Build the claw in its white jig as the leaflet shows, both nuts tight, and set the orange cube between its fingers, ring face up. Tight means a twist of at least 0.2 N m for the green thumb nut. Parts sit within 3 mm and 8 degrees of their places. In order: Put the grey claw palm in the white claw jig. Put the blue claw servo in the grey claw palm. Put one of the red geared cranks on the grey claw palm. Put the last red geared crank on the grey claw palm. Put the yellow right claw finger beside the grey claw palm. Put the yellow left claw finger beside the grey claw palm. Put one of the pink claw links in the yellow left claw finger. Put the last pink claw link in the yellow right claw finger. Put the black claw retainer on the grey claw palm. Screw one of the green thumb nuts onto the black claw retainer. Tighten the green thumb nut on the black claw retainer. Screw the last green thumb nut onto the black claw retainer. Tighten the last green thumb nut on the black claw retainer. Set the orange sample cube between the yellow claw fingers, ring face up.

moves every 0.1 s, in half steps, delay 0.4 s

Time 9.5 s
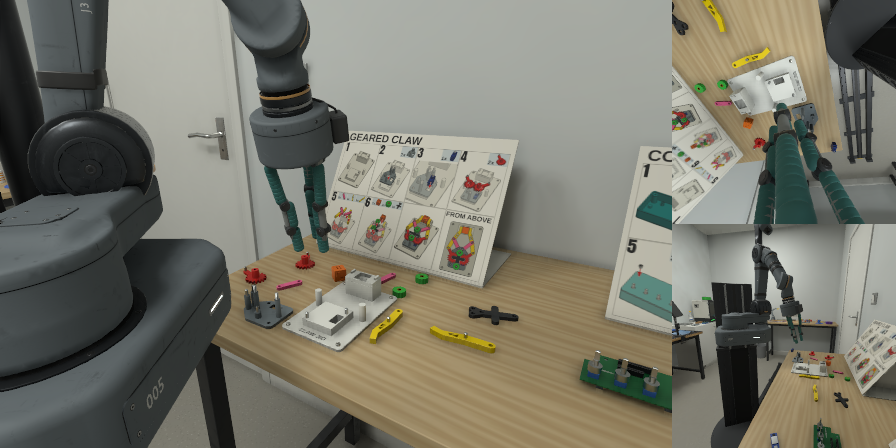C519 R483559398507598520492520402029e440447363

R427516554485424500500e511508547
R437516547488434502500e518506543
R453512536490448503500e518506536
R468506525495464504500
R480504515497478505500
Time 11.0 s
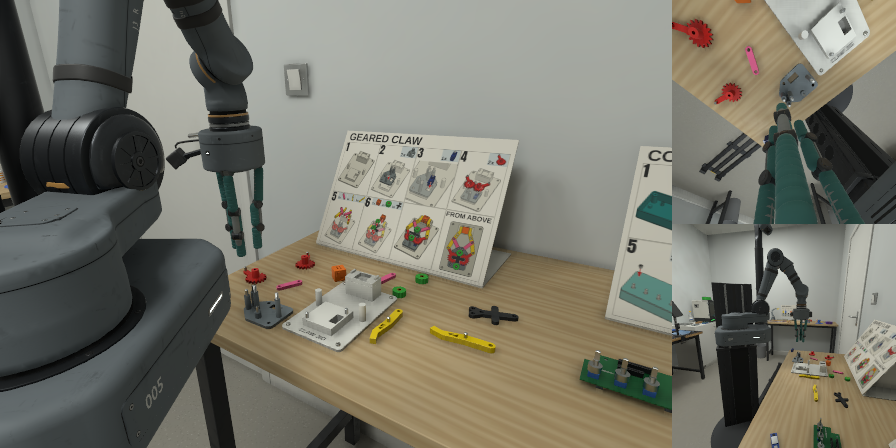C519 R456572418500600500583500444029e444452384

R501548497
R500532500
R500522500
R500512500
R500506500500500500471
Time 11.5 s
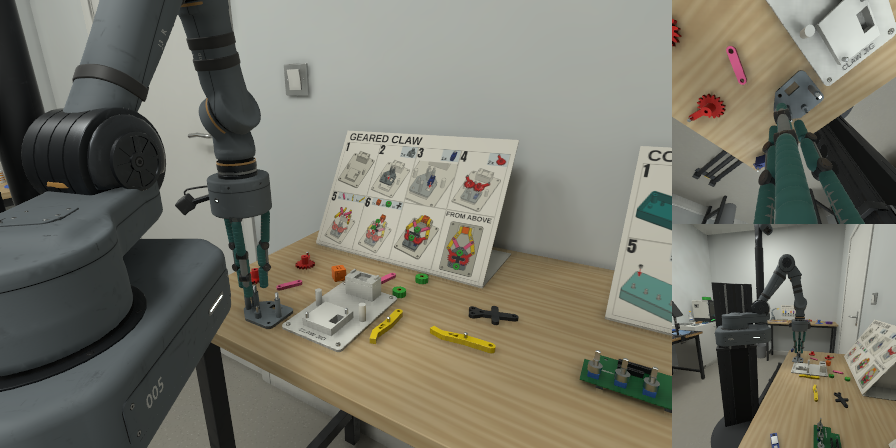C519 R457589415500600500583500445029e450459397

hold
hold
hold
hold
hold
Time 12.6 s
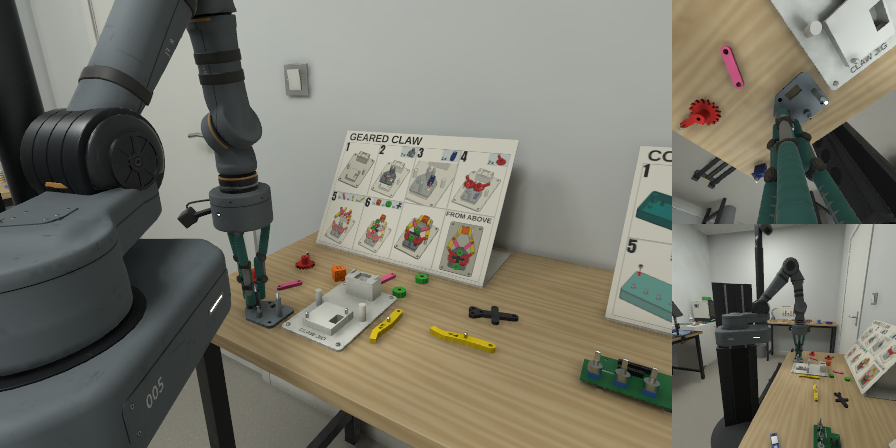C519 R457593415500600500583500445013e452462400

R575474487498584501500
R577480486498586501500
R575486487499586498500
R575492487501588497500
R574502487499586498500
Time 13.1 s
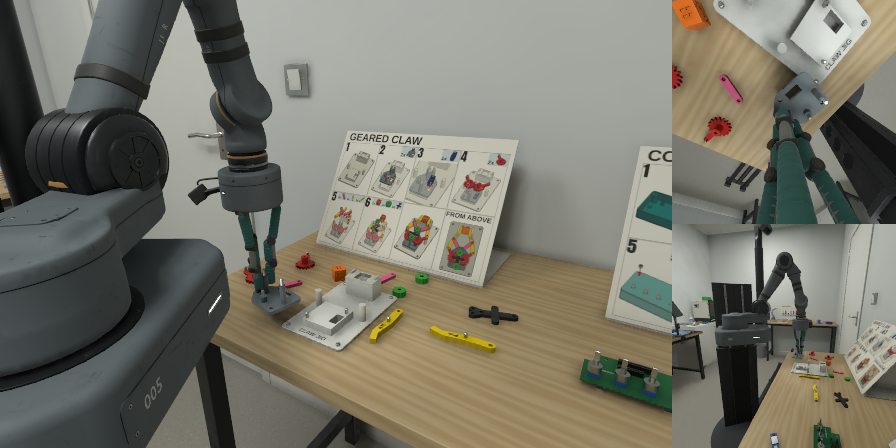C519 R467583414500600501556501417013e455456390

R574506487500584500500
R563508488500572500500
R549510489501558497500
R530512495501538497500
R516514499499520498500
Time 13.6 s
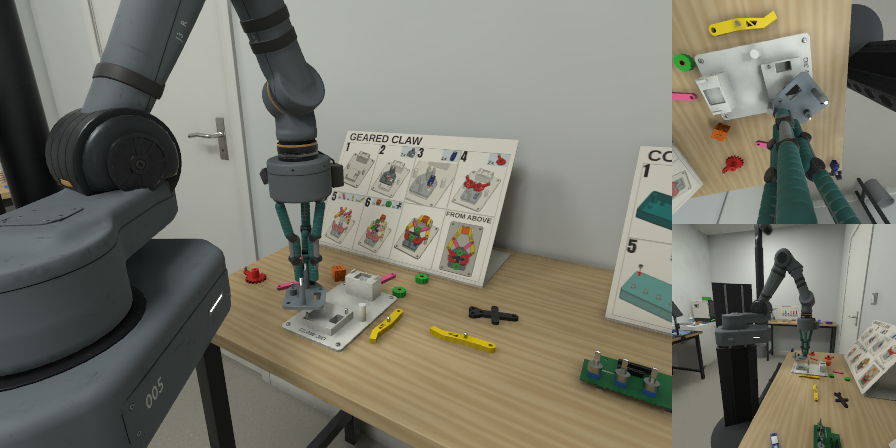C519 R487581410500600500478500402013e467457387

R508510500499508498500
hold
R499498498500500500500
hold
hold
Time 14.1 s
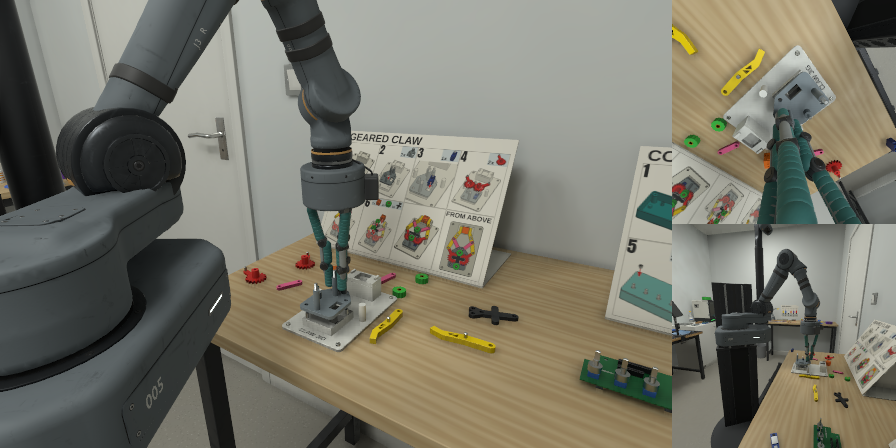C519 R496584409500600500442500418013e472460387

hold
R498502501
R496504501
R496504501
R498504501
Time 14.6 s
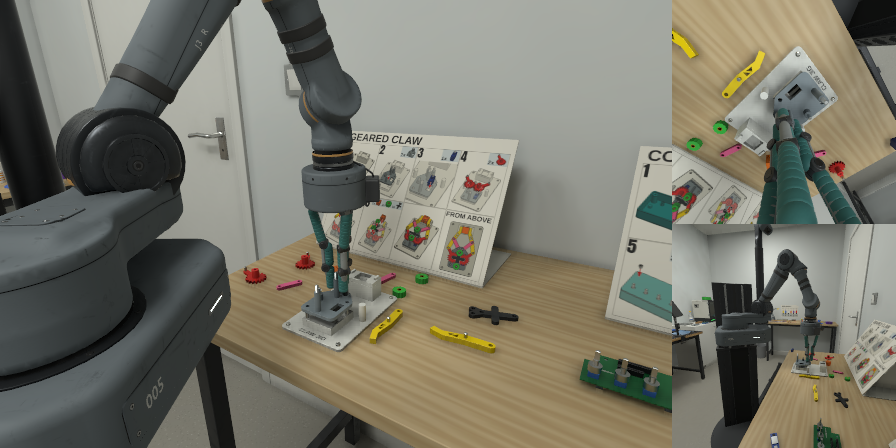C519 R497584409501600500442500419013e472460387

R499506498
R500508500
R500508500
R500510500
R500510500
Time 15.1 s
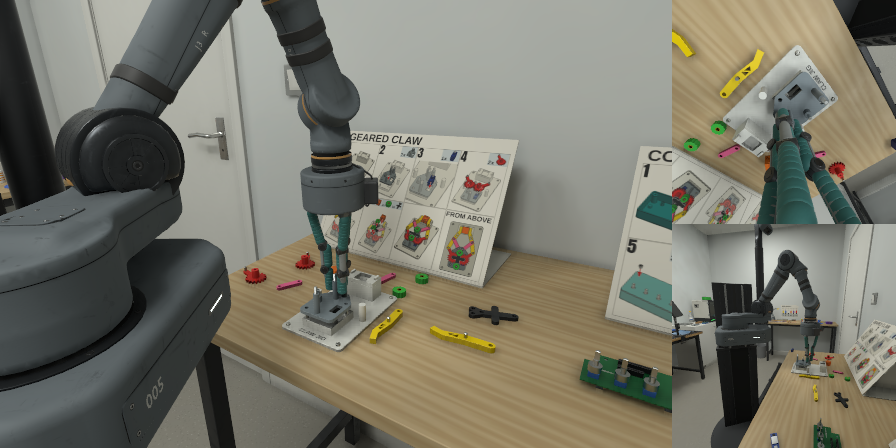C519 R496585409501600500442500419013e473461388

R500508500
hold
hold
R500500500
hold
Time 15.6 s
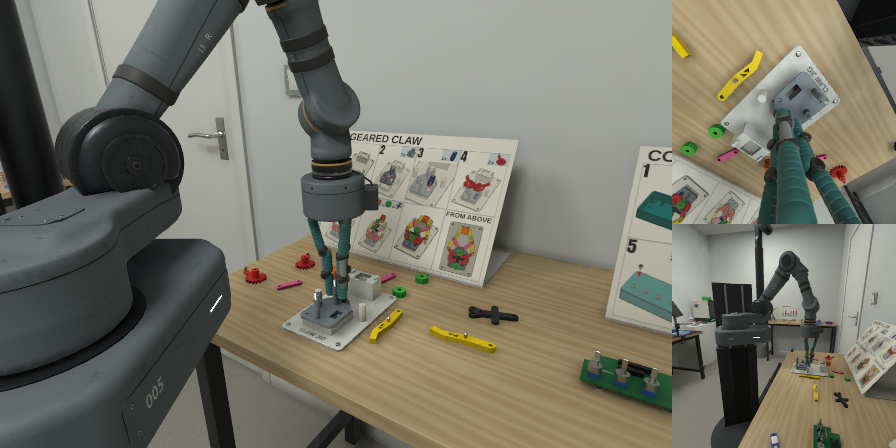C519 R496587408501600500442500419013e474462389

R500500500500500500510
hold
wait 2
R500496500
R500476500
R496454501498496501500
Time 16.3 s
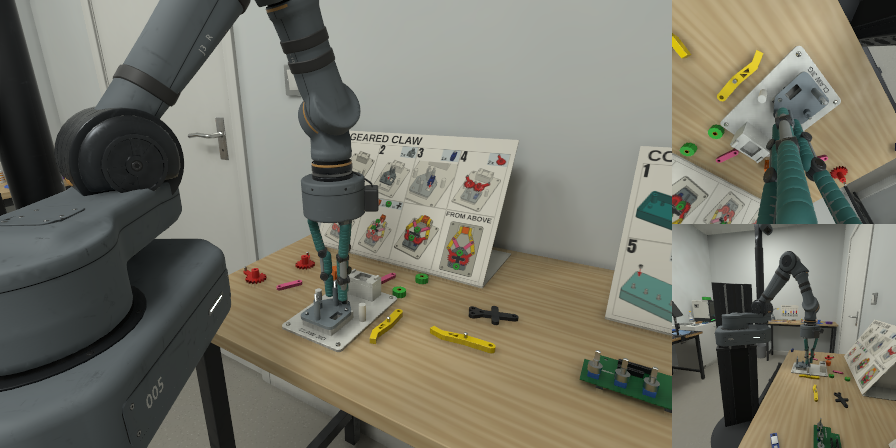C519 R496588409501600500442500419022e474462389

R478446505498476501500
R458452507500452500500
R440476510501432502500
R433500513499422503500
R431512513498418501500
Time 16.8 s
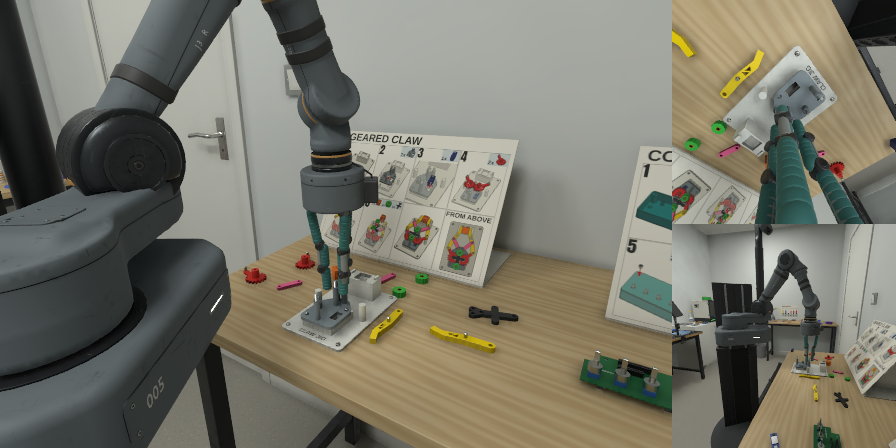C519 R495581409501600500444500417023e469458386

R431512513498418501497
R428510512499418503500
R428510512501418502500
R430510512501420502500
R430510512501420502500
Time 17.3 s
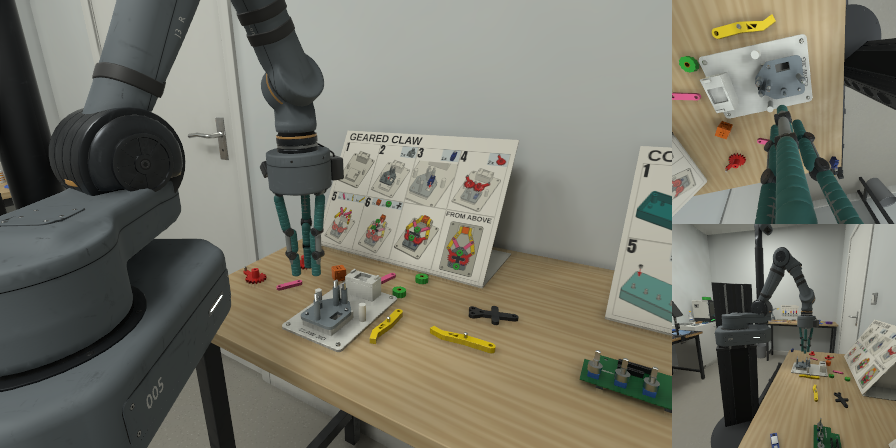C519 R479578412501600500508500400023e458454386

R431512513501420502500
R428512512499420503500
R428510512499418503500e457506516
R430510512501418502497
R429510514501418502500
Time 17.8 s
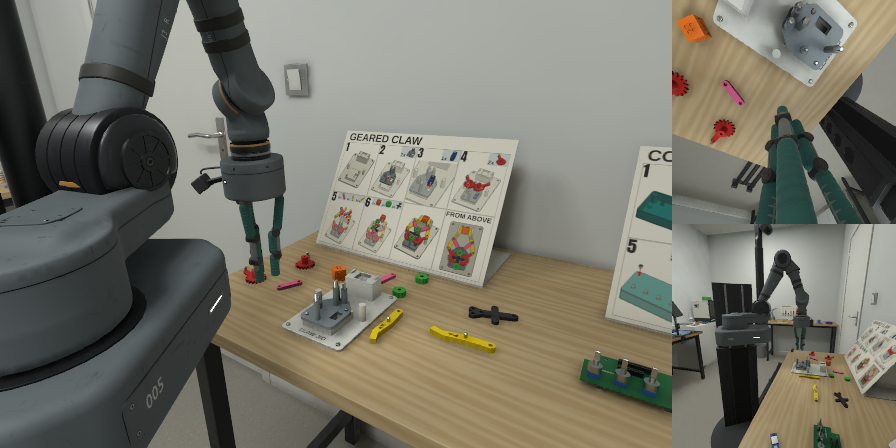C519 R460581415500600500575499434020e449454390

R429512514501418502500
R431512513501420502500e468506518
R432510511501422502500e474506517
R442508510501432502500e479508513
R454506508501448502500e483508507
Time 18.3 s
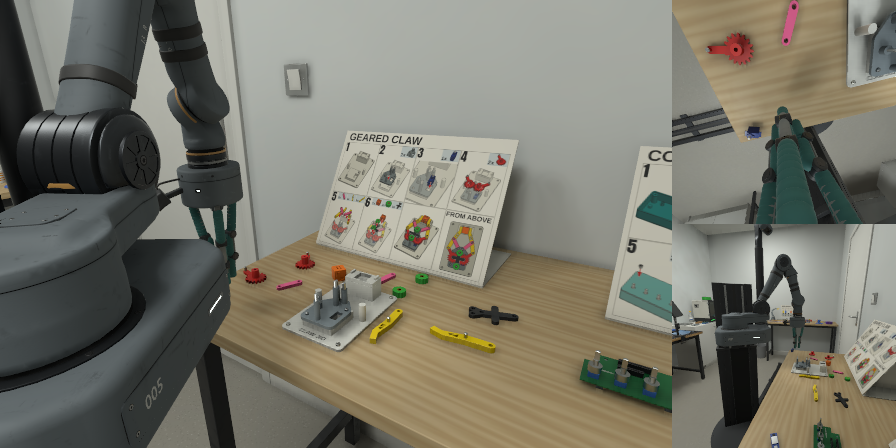C519 R441584418500600499600500505017e437456395

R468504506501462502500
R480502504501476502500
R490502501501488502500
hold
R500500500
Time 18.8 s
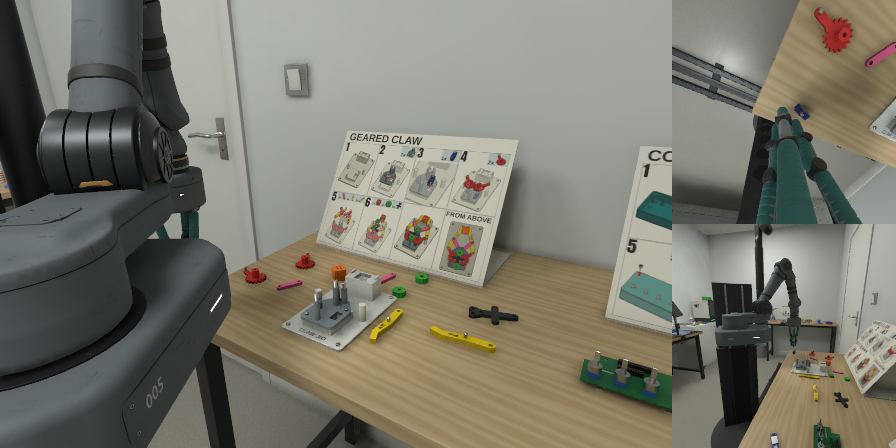C519 R427586421500600499581500559017e432458398

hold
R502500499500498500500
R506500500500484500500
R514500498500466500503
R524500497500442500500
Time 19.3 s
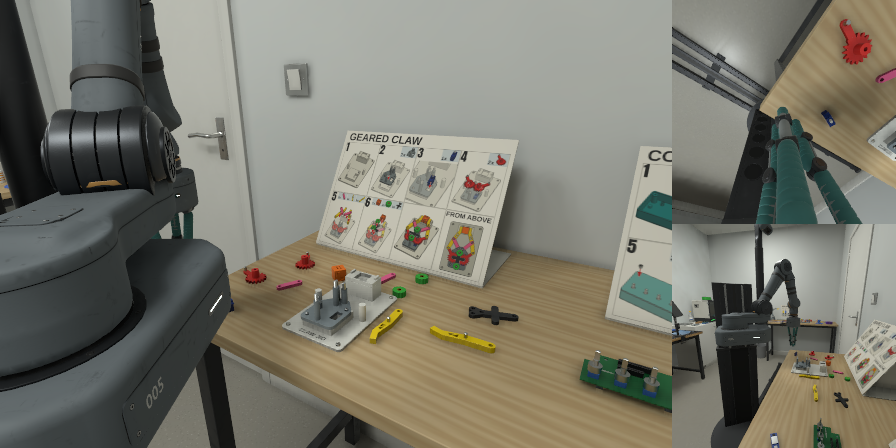C519 R424586421500600500573501568017e430458398

R530500495500426500505
R532500494500418500500
R532500494500418500503
R534498494500416500500
R532498494500418500500
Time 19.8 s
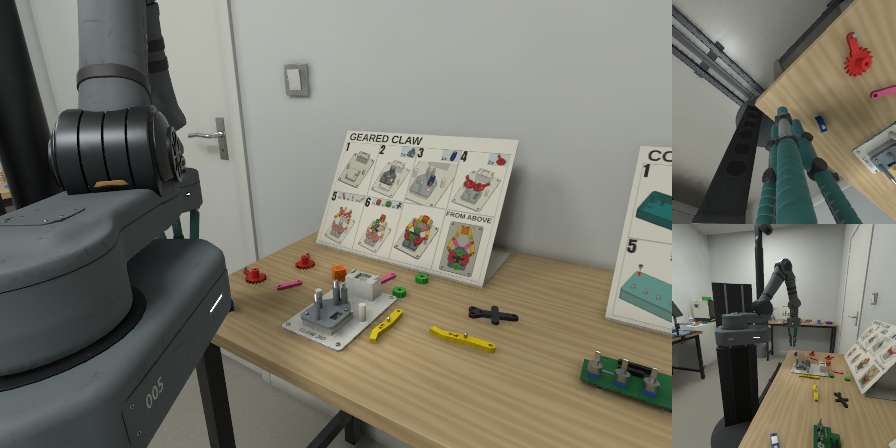C519 R428586421500600500548501588022e435458398

R532500494500418500500
R532500494500416500504
R532500496500416500500
R532500494500420500500
R528500495500432500500
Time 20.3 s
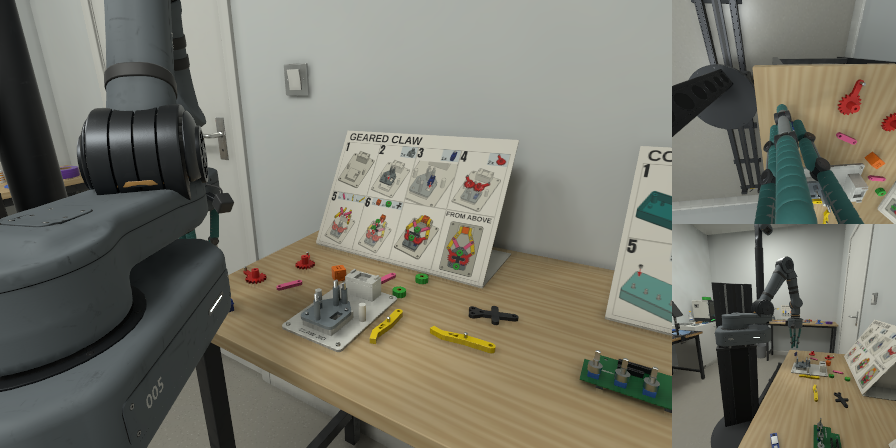C519 R436586419500600500473500596025e443458396

R522500495500446500500
R514500498500462500500
R510500499500474500503
Re510502493
hold
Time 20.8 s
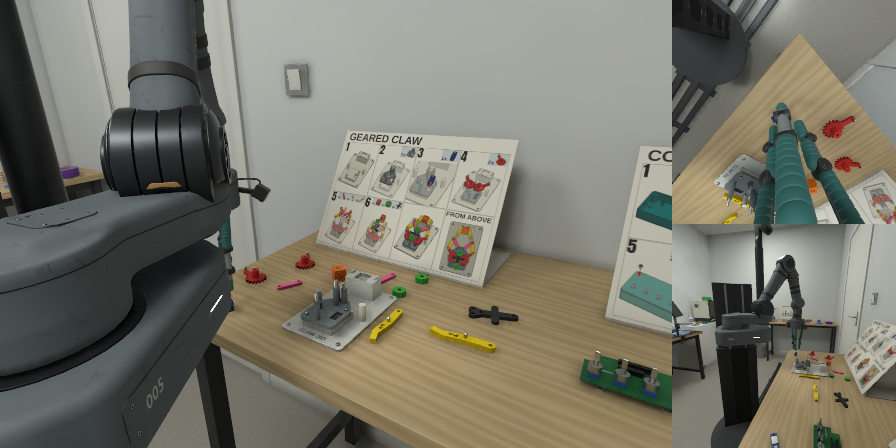C519 R444586418500600499417500556029e450458394

R500500500500500500500
hold
hold
hold
hold
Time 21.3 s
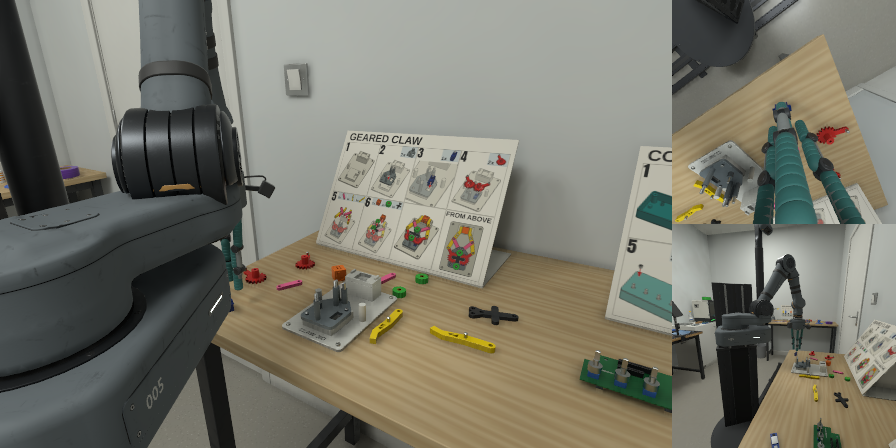C519 R446586417500600499409500542032e452459393

R499510498
R499518498
R499524498500502500500
R499524498e502518512
R500520500
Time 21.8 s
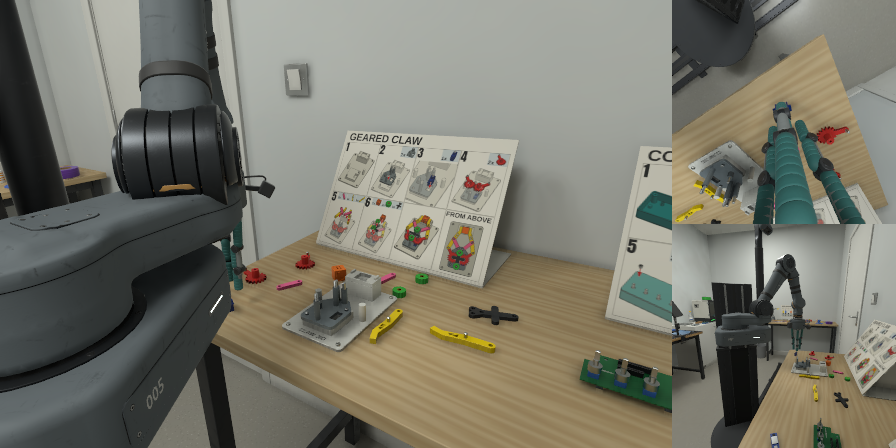C519 R446587417500600499409500542032e452459394

R502514499
R500508500
R498504501500500500475
R500502500
hold
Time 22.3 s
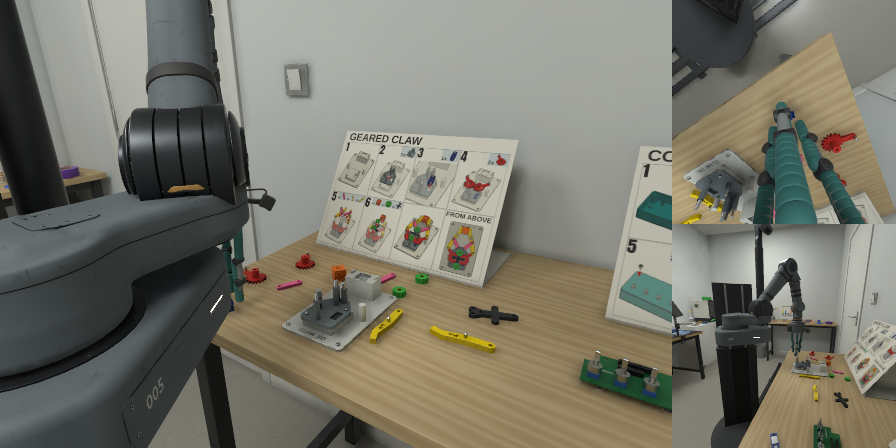C519 R446592417500600499410500543032e452463397

hold
hold
hold
hold
hold
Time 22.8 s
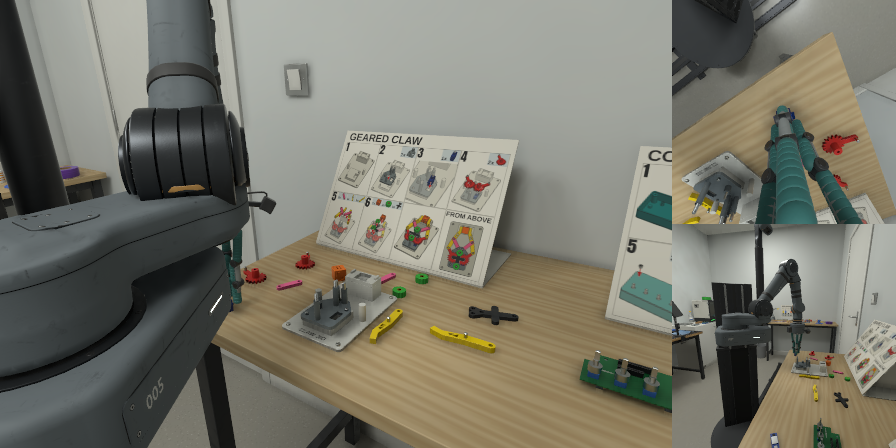C519 R446593417500600499410500543021e452464398

R500476500
R500448500
R507418496500504500500
R518404490499514498500
R552424477500538494500
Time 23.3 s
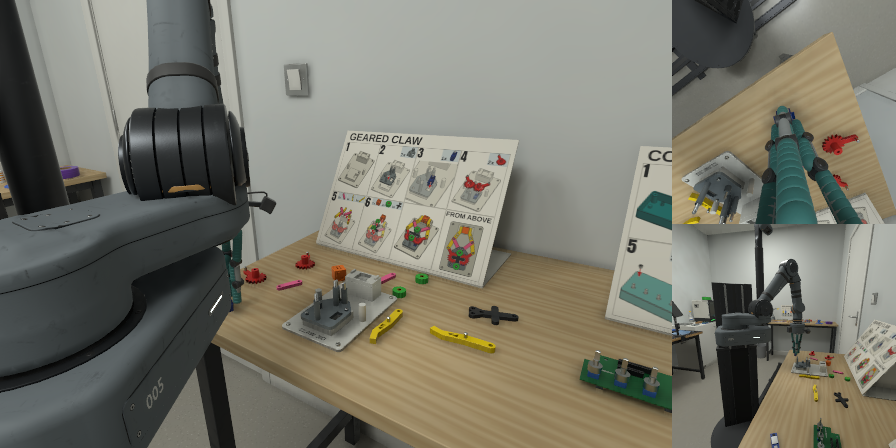C519 R446591417500600499410500543020e452462396

R588456466499562490500
R606480458499574490500
R612490456500578487500
R611500454504580486500e550498465
R611506454506580486500e559504467
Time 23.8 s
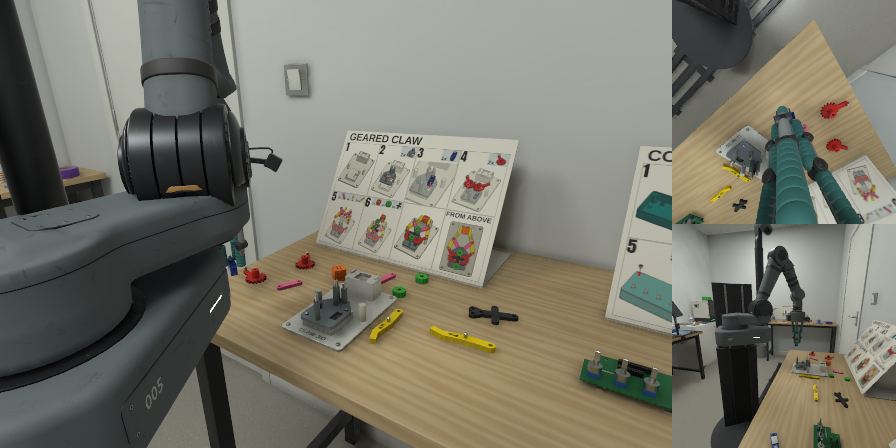C519 R456572413503600500424502565020e459452377

R610516455508576487500e559510473
R601526460509572489500e553518483
R564542476506548492500e538526507
R528554489503522495500e523532526
R508550498
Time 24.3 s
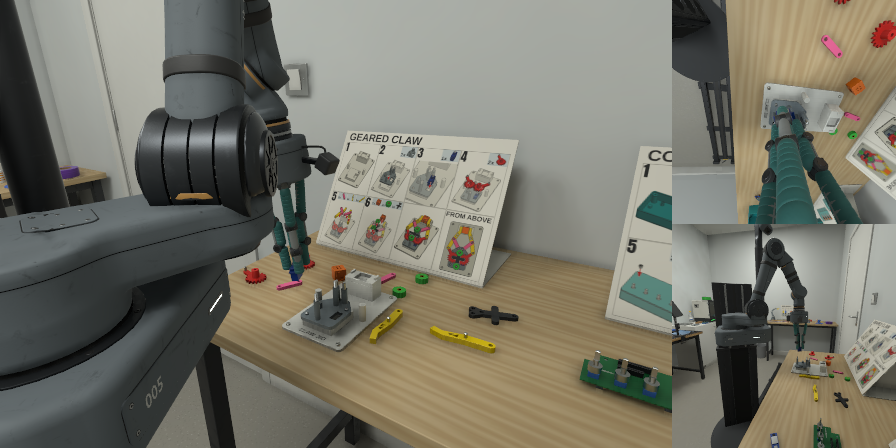C519 R483572402513599498479504598019e470451369

R502534499502502499500
R500516500
hold
hold
R500502500
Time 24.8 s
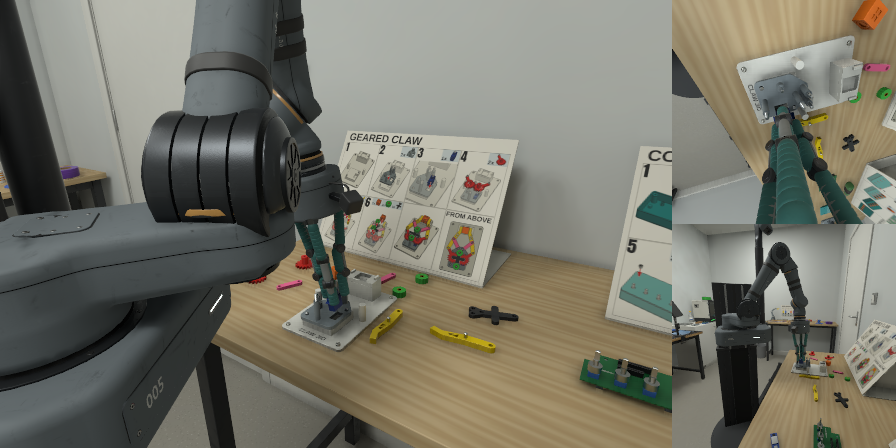C519 R495584397517598498509501600018e480459372

R500506500
R500508500
R500506500
R500506500
R497504499
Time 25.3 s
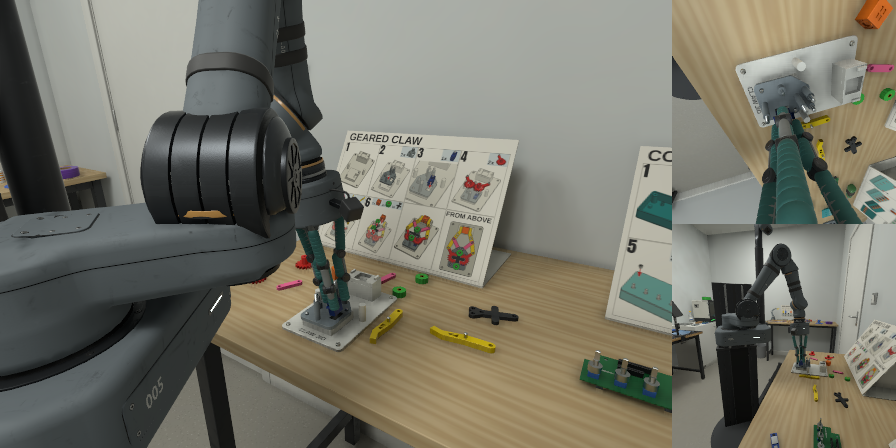C519 R495585397517599498510500600018e480459373

R496502499499498503500
R499504498501498510500
R503506497502500518500
R504506499502500520500
R506506498500500519500
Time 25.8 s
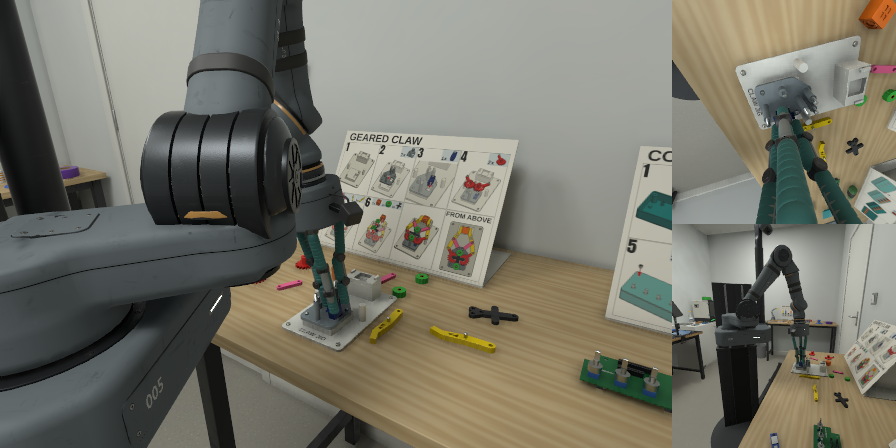C519 R494587397517599498509501600018e480460374

R506506498500500515500
R504508499
R502508499
R500508500
R500508500
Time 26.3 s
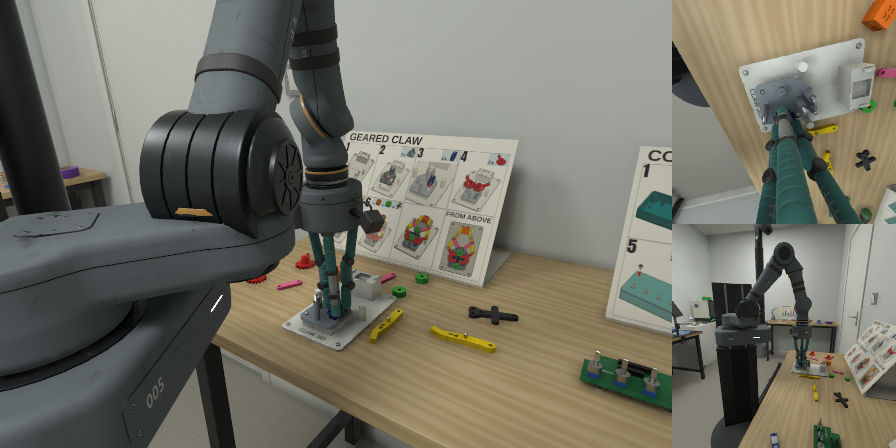C519 R496588397500600499509501600018e488460374

R500510500
R500508500
hold
R500500500
hold
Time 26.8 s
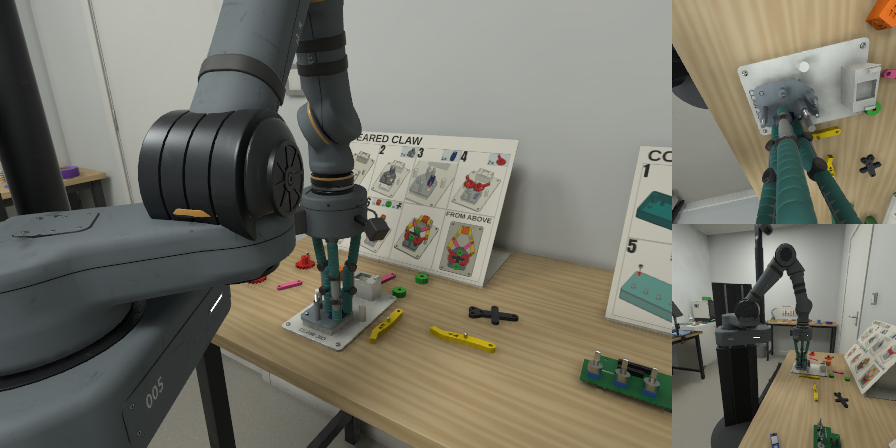C519 R496591397500600499509501600018e489462376

hold
hold
hold
hold
R500500500501500502510
hold
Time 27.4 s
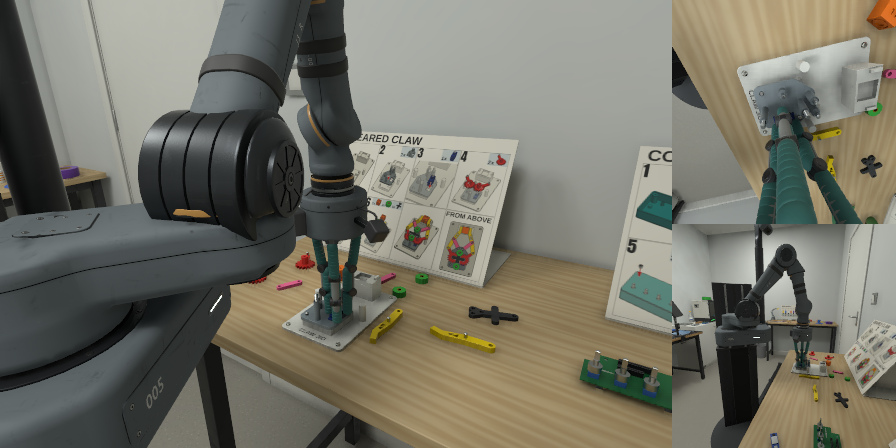C519 R496590397500600499509501600018e489462375

hold
hold
R500488500
R500466500
R492444509500506500500
R476428524500516500500
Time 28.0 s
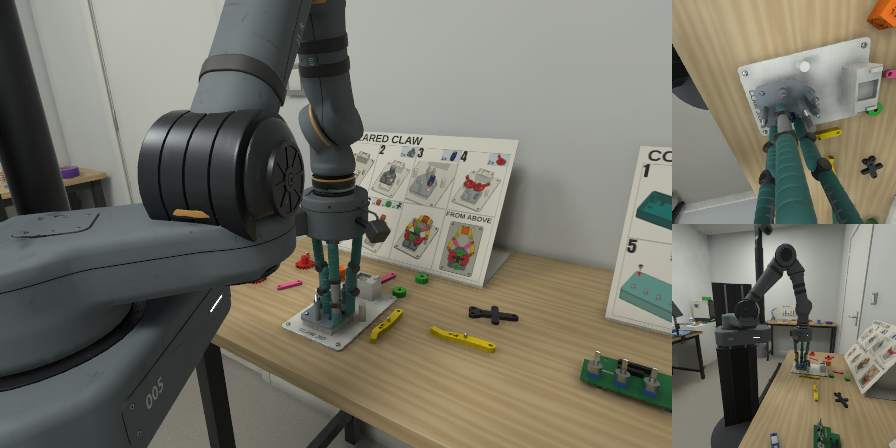C519 R496591397499600500509500600029e490462375

R458438547500530500500
R438464568498544501500
R427486582498552501500
R424494585498554501500
R423496583500554500500
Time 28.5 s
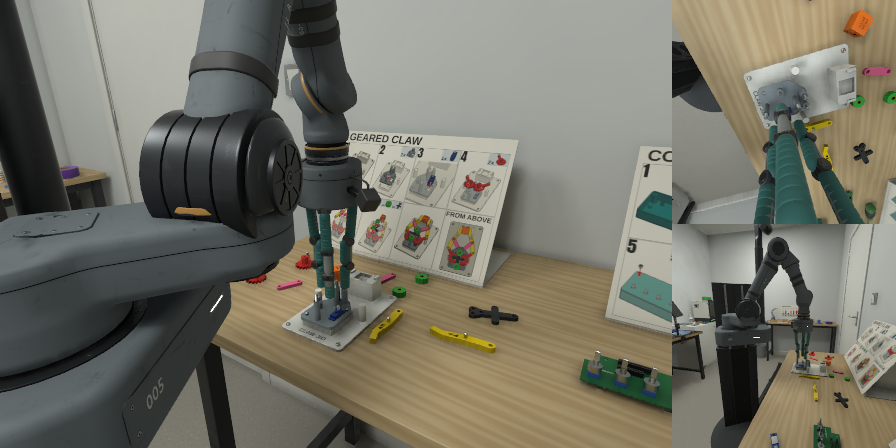C519 R491576402499600501521499598029e483455368

R423498581500554500500
R425502582500552500500
R425506582503552501500
R427514580503552501500
R430522577502550499500
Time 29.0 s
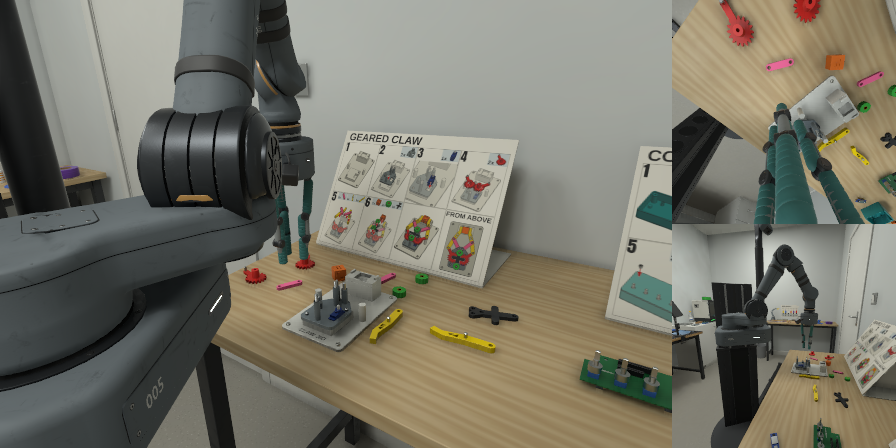C519 R472574424500600499565501576029e471457383

R446536561502538499500
R470552532503522501500
R493554511
R503540501
R502524499
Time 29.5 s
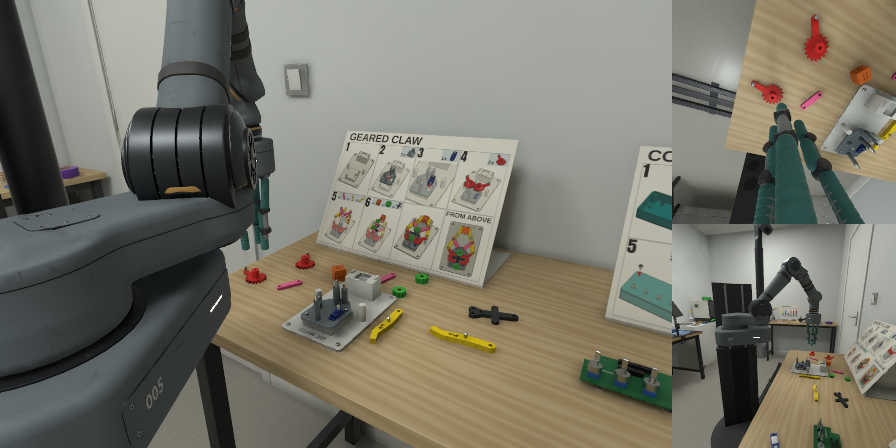C519 R453579444500600498591501541029e458466401

R500510500
hold
hold
R500510500
R500520500
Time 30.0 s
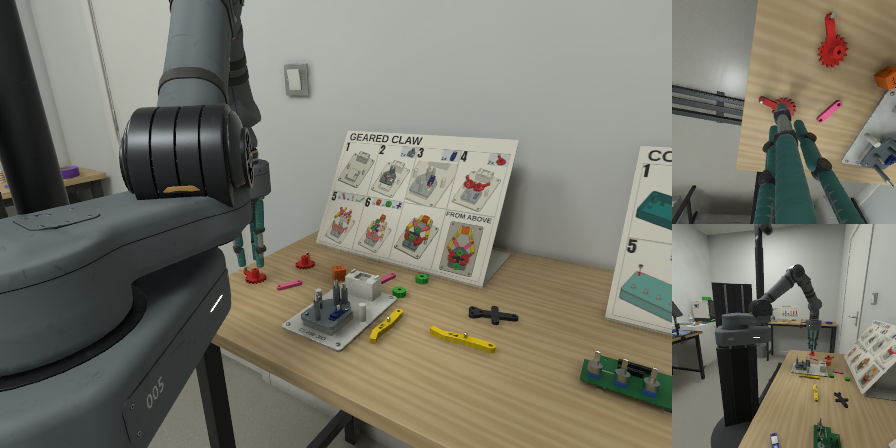C519 R452589445499600500593501537029e457471406

R501524502
R503524501
R502520499
R502514499
R500508500
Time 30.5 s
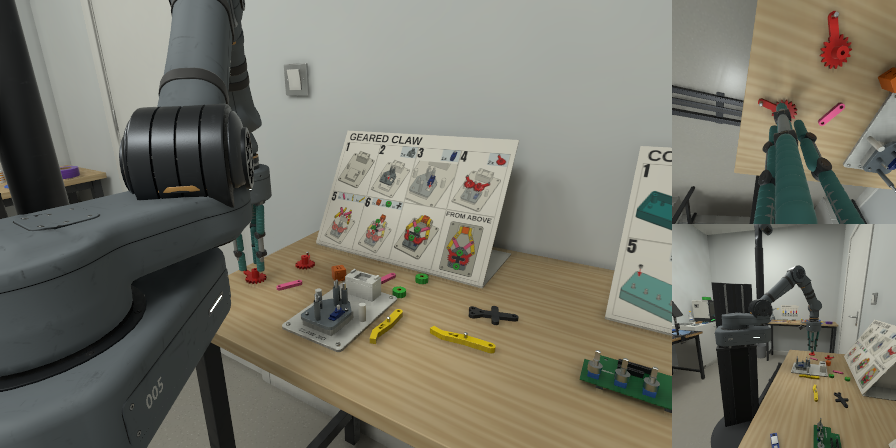C519 R452592445499600500593501538029e457473407

R501504502500500500471
hold
hold
hold
hold
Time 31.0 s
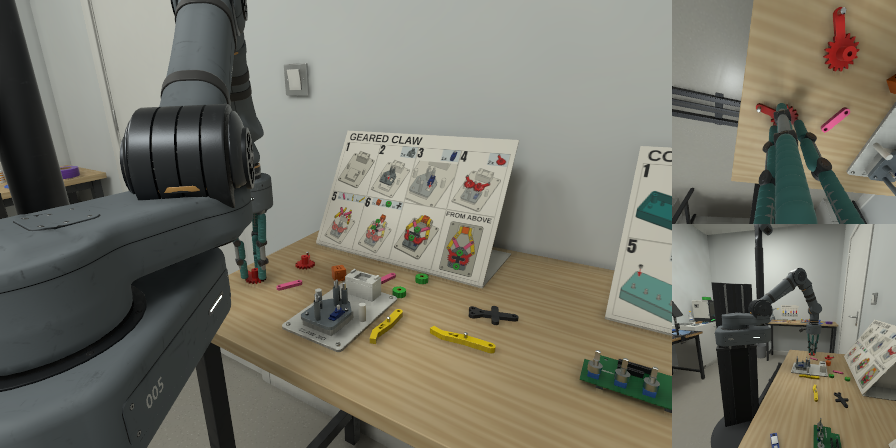C519 R452595445499600500593501537029e457475409

hold
hold
hold
R499478498
R505456494500502500500
